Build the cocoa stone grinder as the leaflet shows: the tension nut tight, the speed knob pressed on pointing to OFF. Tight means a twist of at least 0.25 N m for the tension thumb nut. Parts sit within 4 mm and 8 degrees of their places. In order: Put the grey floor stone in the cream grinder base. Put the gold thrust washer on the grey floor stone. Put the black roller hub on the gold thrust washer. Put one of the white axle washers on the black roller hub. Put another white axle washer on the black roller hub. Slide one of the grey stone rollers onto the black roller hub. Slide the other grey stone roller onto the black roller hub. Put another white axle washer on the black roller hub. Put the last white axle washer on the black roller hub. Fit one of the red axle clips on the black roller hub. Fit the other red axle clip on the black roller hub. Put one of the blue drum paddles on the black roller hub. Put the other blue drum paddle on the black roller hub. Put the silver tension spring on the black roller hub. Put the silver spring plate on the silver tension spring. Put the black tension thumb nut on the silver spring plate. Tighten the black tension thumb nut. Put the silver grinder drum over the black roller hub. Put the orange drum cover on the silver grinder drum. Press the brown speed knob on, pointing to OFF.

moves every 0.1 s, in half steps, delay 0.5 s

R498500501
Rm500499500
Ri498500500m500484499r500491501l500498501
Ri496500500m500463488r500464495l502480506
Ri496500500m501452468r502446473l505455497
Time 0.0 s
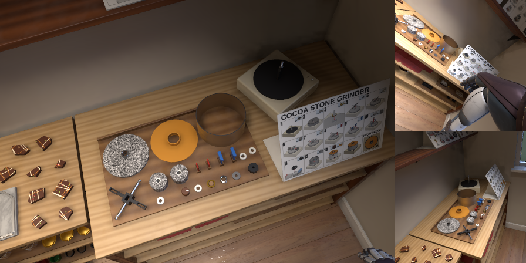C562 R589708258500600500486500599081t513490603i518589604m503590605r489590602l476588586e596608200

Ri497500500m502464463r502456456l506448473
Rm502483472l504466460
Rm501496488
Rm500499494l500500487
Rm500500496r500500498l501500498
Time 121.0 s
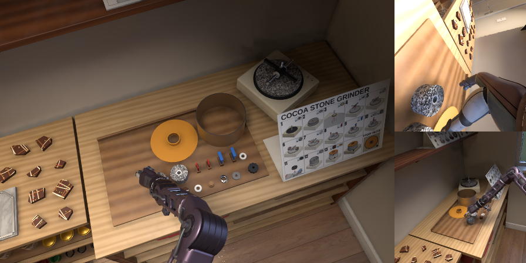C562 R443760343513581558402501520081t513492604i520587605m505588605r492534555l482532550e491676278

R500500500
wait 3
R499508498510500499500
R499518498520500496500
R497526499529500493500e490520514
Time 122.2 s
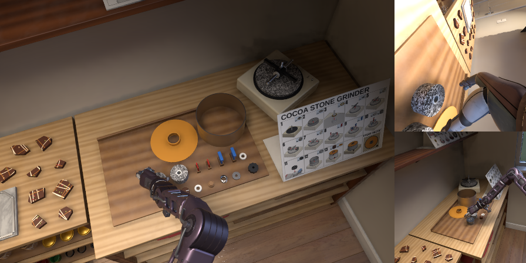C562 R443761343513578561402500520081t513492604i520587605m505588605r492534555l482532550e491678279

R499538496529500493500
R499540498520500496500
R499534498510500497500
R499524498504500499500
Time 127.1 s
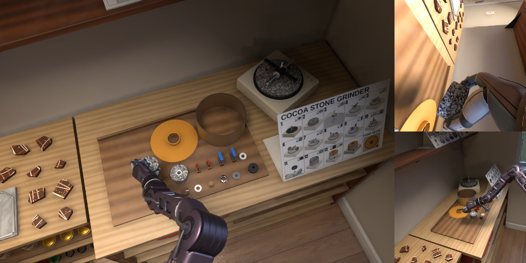C562 R440747348515566574405488530062t514502605i520577606m506576605r491535547l482535543e490672277

R492452520469510522500
R492452520470508524500
R492454520472508524500
R492456520471508522500e476510516
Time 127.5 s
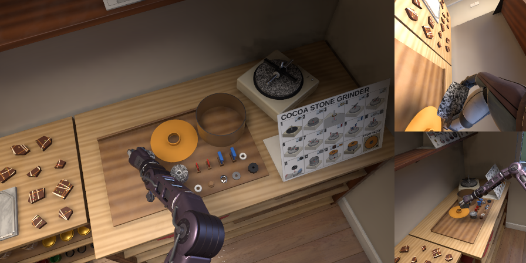C562 R437738352506584554411481541062t514502605i520577606m506576605r491535547l482535543e488667275

R492462515475508519500
R495470510480506515500
R497482505
R500492500497502503500
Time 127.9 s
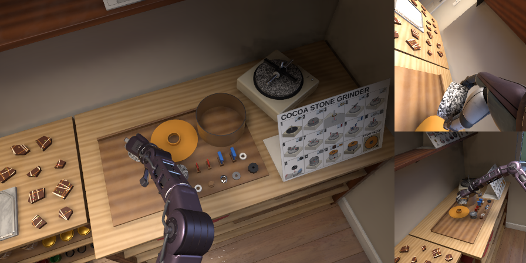C562 R436730356497593536416478550062t513502605i520577606m506576605r491535547l482535543e483664276

hold
hold
hold
B499499500
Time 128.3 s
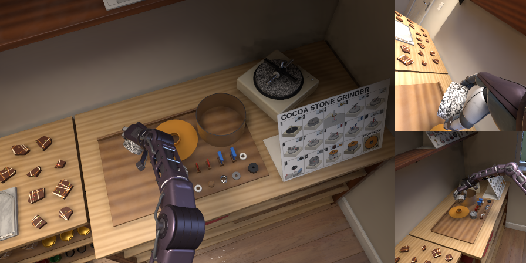C562 R434723359485597517422477559062t513502605i520577606m506576605r491535547l482535543e478665279

B497496500
B495491500
B492486501
B488481501
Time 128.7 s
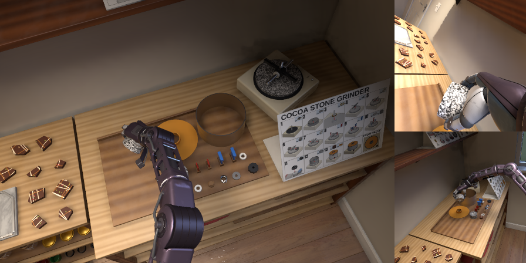C562 R433721360482597514424477560062t512502605i520577606m506576605r491535547l482535543e478666279

B485477501
B483473501
B481469502
B478465502
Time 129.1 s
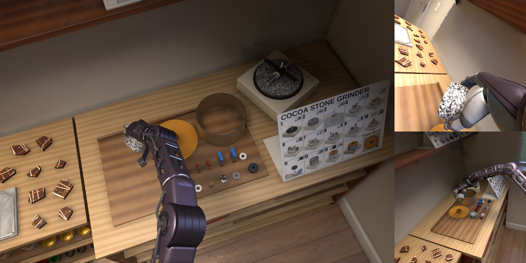C562 R436721361482597515424477560062t512502605i520577606m506576605r491535547l482535543e480666280

B476461502
Rt502525498i498488500r500501500 B473457502
B471455502
B470452502
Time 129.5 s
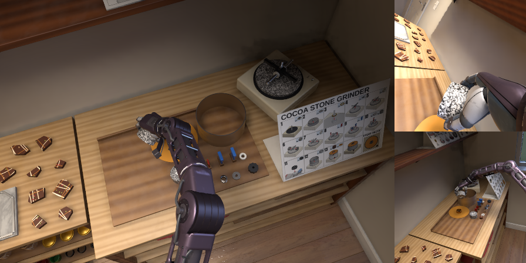C562 R446721368482597515423477560062t512502605i520577606m506576605r491535547l482535543e489666287

B468448502
B466446503
B465444503
B464442503
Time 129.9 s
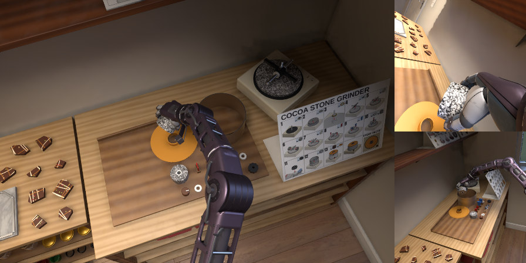C562 R460721377482597514423477560062t513502605i520577606m506576605r491535547l482535543e506666297

B464441502
B463440503
B463440503
B462439503
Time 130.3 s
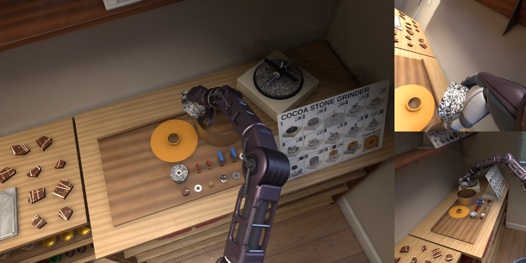C562 R484722393482597514422477559062t513502605i519577606m505576605r491536547l482535543e527666311

B462439502
B462441503
B463442503
B464443503
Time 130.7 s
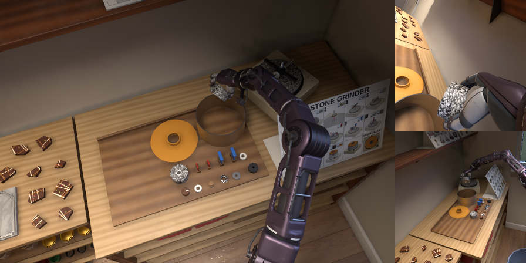C562 R508722409482597514422477558062t513502605i519577606m505576605r491536547l482535543e552666328

B465444502
B467446502
B468448503
B469450503
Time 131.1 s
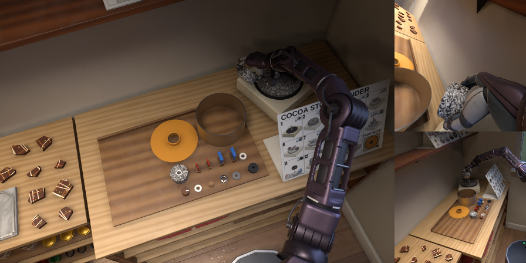C562 R530722424482597514422477558062t513502605i519577606m505576605r491536547l482535543e577666345

Rt500525498 B471454502
B473457502
B476461502
B478464502
